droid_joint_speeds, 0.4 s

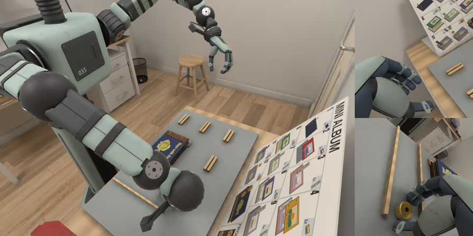R joints 101 16 16 49 -5 -85 -143, 532 -237 27, 0 0 -100, -77 64 1, 37, tips 13 15 104, 20 64 106, 5 64 105, -8 34 55. L joints 138 55 38 108 28 -11 -33, 534 210 193, -7 -42 -91, -99 16 0, 30, tips 13 -18 104, 18 -61 105, 3 -61 105, -11 -61 102. Torso joints 752. Base. Camera 709 -464 534, -37 68 -63, 91 42 -8

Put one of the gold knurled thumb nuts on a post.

[-0.02, 0.00, 0.00, -0.02, 0.00, 0.00, 0.00, 0.61, 0.000, 0.007, 0.000, 0.000, -0.010, 0.000, 0.000, -0.007, 0.000, 0.000, 0.000, 0.000, 0.00, 0.00, 0.00, 0.00, 0.00, 0.00, 0.00, 0.62, 0.000, 0.000, 0.000, 0.000, 0.000, 0.000, 0.000, 0.000, 0.000, 0.000, 0.000, 0.000, 0.000, 0.000, 0.000, 0.000]
